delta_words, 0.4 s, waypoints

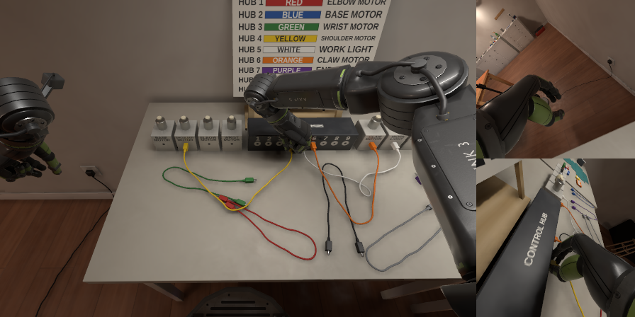R 160 508 440, 1 100 2, 98 0 -18, 5, tips 14 37 124, 25 57 126, 5 57 125, -10 43 56, -22 42 51. L -426 408 287, 0 100 3, 100 0 -1, 22, tips 15 -28 125, 24 -65 126, 7 -66 126, -10 -41 66, -21 -40 59. Base. Head 0 52. Camera 552, 0 79 62, 100 0 0

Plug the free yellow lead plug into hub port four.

R left 1 up 1 away 10 tipaway 0 close 5t505528488i496484494m500487494r500500500l501499501 L right 0 open 1t500500500i500499500m500500500r500500499l500500500 B500500500 E498499
